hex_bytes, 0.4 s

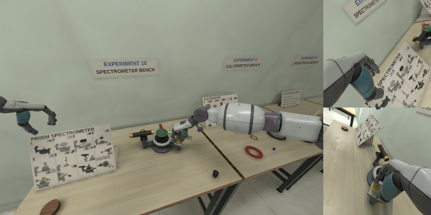R 118 551 539, 0 100 -2, -94 1 35, 6, tips 13 42 153, 31 81 155, 9 56 87. L -602 348 433, 0 100 0, -19 0 -98, 52, tips 21 -22 153, 33 -94 154, 9 -95 154. Base. Head -9 29. Camera 1555, 0 48 88, 100 0 0

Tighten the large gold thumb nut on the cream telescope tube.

800800800800800800EC781A7848147BE8828188008008008008008008008008008F2800800800800800800800800800800800800800800
